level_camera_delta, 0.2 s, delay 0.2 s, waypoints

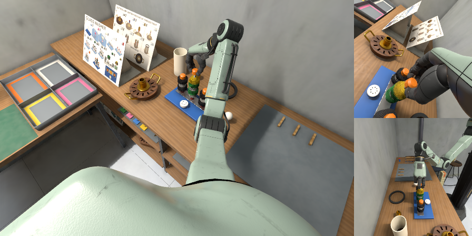R 89 534 646, 0 100 0, -63 0 78, 22, tips 20 35 148, 31 75 150, 7 76 150, -13 52 68. Base. Camera 767, 0 82 57, 100 0 0

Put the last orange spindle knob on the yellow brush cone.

R501508500500501500486t502518495i498492498m500491497r500500500 B500500500
